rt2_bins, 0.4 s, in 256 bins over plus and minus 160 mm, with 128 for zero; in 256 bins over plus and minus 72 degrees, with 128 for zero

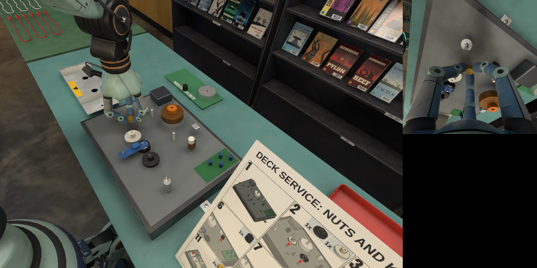R 305 130 884, 0 0 -100, 100 -8 0, 13, tips 0 -15 145, 12 7 145, -13 8 145. Base. Camera 138 -286 1295, 49 45 -75, 72 -69 6

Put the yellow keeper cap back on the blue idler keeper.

0 122 120 141 128 128 128 238 128 128 128 128 128 128 128 128 128 128 128 128
